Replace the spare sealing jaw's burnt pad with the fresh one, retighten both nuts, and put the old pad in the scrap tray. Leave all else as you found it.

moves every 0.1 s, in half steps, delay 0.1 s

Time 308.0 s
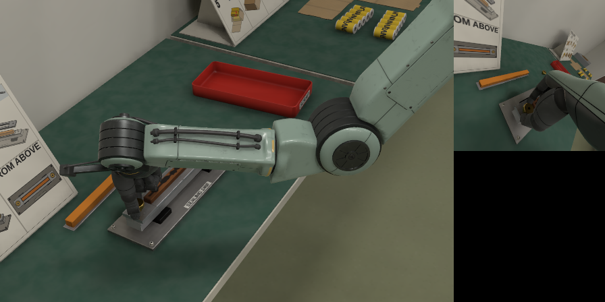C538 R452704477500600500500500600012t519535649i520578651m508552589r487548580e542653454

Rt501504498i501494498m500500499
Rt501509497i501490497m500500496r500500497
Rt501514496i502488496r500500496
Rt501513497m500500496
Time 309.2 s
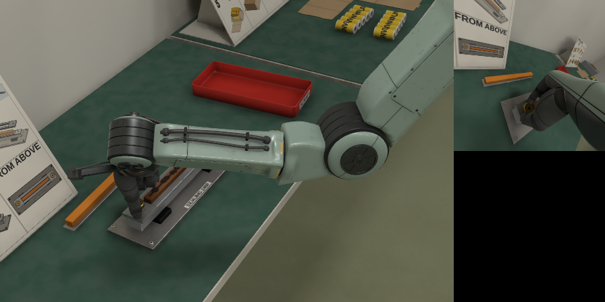C538 R452704477500600500485500599011t520535649i521576650m508553578r487550570e547656455

R502500502500476500500
R502498502500476502500r500501498
R500498500500476502500
R500500500500476500500
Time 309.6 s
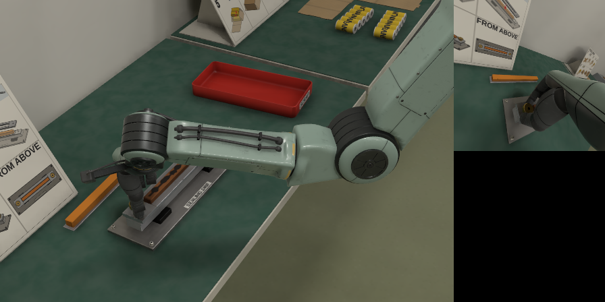C538 R452704477500600500467500594011t520535649i521576650m508554576r487551568e552659456

R500500500500476500500
R502498500500476500500
R502498500500476500500
R502500500500476500500
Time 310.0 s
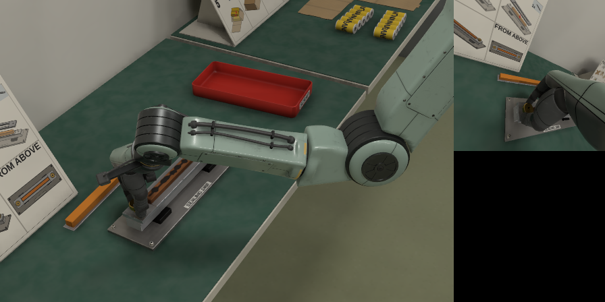C538 R452704477501600500450500586011t520535649i521576650m508554576r487551567e556662457

R502500500498476502500
R502500500498476502500
R502500500500476500500
R500500502500476500500
